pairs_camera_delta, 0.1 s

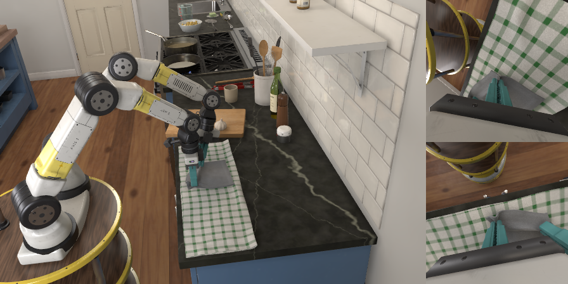R -71 151 1549, 7 86 51, -11 -50 86, 4. L -53 85 1646, -17 96 24, 90 5 42, 4. Camera 939, -7 -85 -51

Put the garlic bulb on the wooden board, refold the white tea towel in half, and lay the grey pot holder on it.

R: position x=+0 y=+0 z=+0 rotation rx=+0.1 ry=+0.0 rz=+0.0 grip=-4 | L: position x=+0 y=+0 z=+0 rotation rx=+0.0 ry=+0.0 rz=+0.1 grip=-4
